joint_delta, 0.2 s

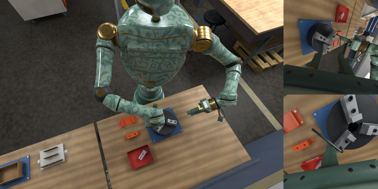R joints 76 6 -97 84 102 -96 96, 418 27 129, 1 0 -100, -23 97 0, 0. L joints -5 56 1 123 118 -80 -119, 352 240 224, 20 -74 -64, 17 -62 77, 42. Torso joints 431. Base. Camera 649 -25 1029, -45 -4 -89, -6 100 -1

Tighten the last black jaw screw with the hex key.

R497470493507502490482501 B500500500
